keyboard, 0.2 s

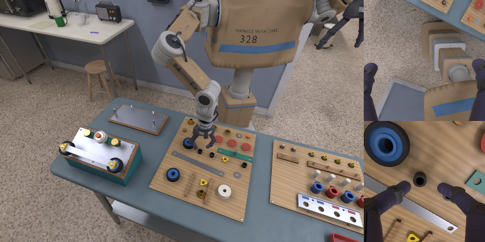R 94 721 549, 0 100 0, 99 0 11, 36, tips 0 -27 146, 0 26 146. L 575 312 702, 0 100 0, -99 0 -11, 126, tips 0 75 146, 0 -74 147. Base. Camera 1653, 0 71 70, 100 0 0

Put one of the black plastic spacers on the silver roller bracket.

R> a4 f6 s2
